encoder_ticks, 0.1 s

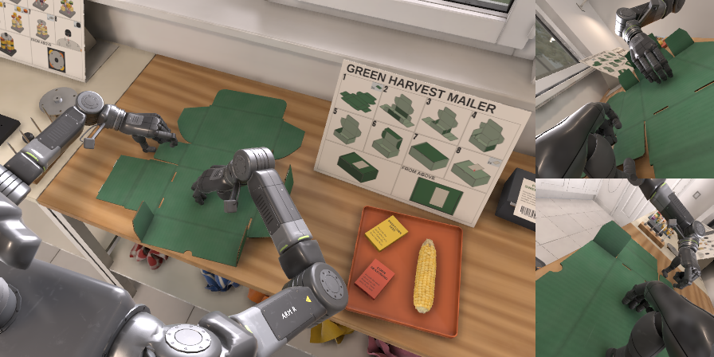R joints 48 25 -52 86 76 -73 -49, 462 -41 776, 1 1 -100, -1 100 1, 71, tips 15 2 124, 21 88 125, 4 88 125, -12 90 122, -27 92 108. L joints 50 26 -36 50 103 -70 -84, 581 162 777, 9 -39 -91, -21 89 -41, 31, tips 15 -15 107, 16 -79 108, 6 -43 74, -10 -40 66, -21 -39 59. Torso joints 267. Base. Camera -32 -372 1728, 53 20 -83, 32 -95 -3
2595,2329,1457,3027,2908,1220,1491,71,15,2,124,21,88,125,4,88,125,-12,90,122,-27,92,108,2619,2346,1640,2619,3219,1248,1091,31,15,-15,107,16,-79,108,6,-43,74,-10,-40,66,-21,-39,59,267,0,0,2048

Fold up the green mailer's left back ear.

2586,2328,1450,3015,2900,1227,1484,68,15,6,125,20,88,125,4,89,126,-12,90,122,-27,92,108,2608,2338,1664,2611,3247,1241,1066,28,16,-18,106,16,-79,108,6,-43,74,-10,-41,66,-21,-39,59,267,0,0,2048
